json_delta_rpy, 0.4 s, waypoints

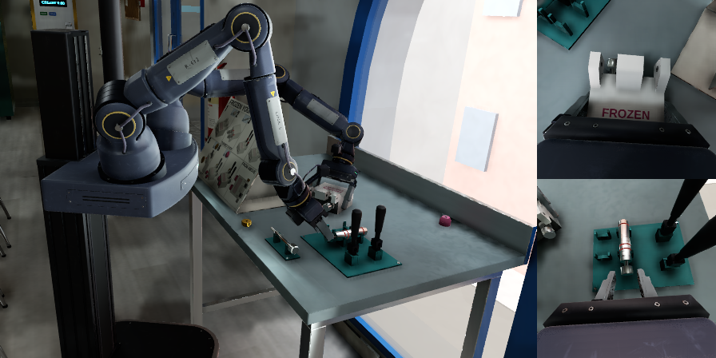R 541 -145 51, 54 30 -79, 49 -87 0, 38. L 570 138 21, -29 -46 -84, -84 54 0, 104. Base. Camera 449 -1210 563, -5 94 -34, 100 6 4

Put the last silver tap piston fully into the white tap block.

{"right": {"position": {"x": 11.7, "y": 6.8, "z": -19.2}}, "left": {"position": {"x": 0.2, "y": 0.0, "z": 0.1}, "rotation": {"roll": 0.1, "pitch": -0.1, "yaw": 0.0}, "grip": 0.85}}
